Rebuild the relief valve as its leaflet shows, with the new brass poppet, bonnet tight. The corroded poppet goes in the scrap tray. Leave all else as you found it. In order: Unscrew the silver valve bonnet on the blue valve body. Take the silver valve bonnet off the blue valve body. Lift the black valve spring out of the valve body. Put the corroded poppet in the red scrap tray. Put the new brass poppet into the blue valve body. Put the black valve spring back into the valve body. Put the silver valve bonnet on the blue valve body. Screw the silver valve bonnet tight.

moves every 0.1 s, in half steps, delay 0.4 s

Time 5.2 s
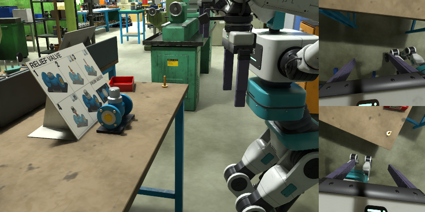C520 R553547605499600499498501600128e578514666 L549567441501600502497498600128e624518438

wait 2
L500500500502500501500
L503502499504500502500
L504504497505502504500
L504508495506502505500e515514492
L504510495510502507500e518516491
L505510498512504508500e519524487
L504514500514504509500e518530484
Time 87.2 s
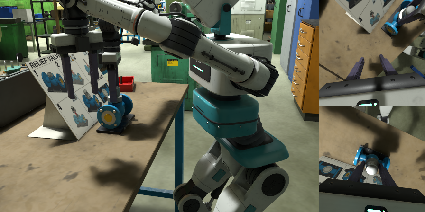C520 R459590510501600501472501404054e484513581 L446569456502600501580498560060e515525433

R503500499500582500500
R503500499500560500514
R503500499500532500510
R503500499500510500500
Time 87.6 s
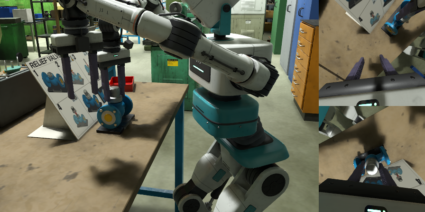C520 R459590511501600500416501445054e490507578 L446569456502600501580498560060e515526434

R500500500
R497500501500494500500
R497500501500466500500
R500500500500432500500
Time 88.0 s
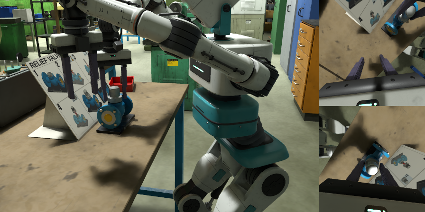C520 R460590511501600500404501472064e492505576 L446569456502600501580498560060e515526434

R500500500500410500500e482518514
R502500501500398500500
R500500500500394500500
R500500500500394500500
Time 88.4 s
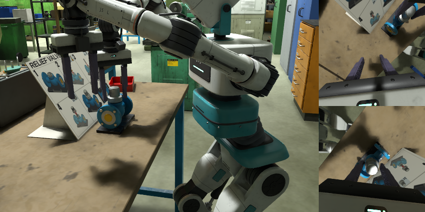C520 R459590511501600500415501447064e489507578 L446569456502600501580498560060e515526434

R500500500500394500500
R500500500500394500500e483522512
R500502500498394499500
R500502500500394500500
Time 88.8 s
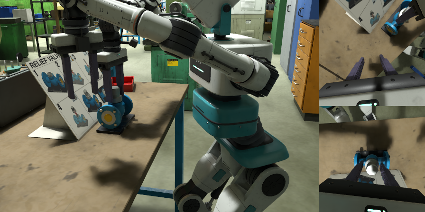C520 R459590510501600501478502403064e485513581 L446569456502600501580498560060e515526434

R500500500500394500500
R500500500500394500500e489520506
R499500502500394500500
R500500500500394500500
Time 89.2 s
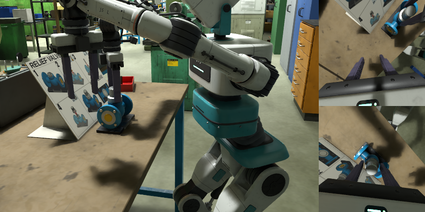C520 R460591510499600501563501423064e480518583 L446569456502600501580498560060e515526434

R500500500500394500500
R500500500500394500500
R500500500500392500500e491516500
R500500500500392500500
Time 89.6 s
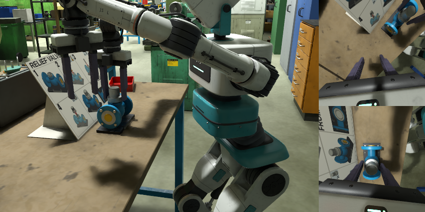C520 R461590510499600501598501483064e478523584 L446569456502600501580498560060e515526434

R500500500500394500500
R501500498500394500500
R500500500500394500500
R500500500500394500500e495514497
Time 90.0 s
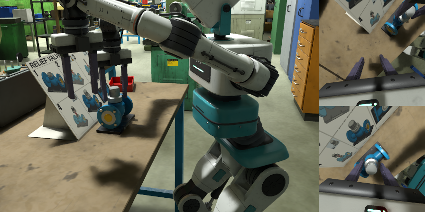C520 R461590510498600499580502560064e475528584 L446569456502600501580498560060e515525434

R500500500502394501500
R500500500502398501500
R500500500500416500500
R500500500500438500460
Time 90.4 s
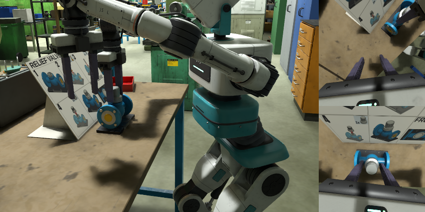C520 R461590511500600498502502600064e473532584 L446569456502600501580498560060e515526434

R500500500500466500460
R500502500500488500460
hold
R500500500500502500490
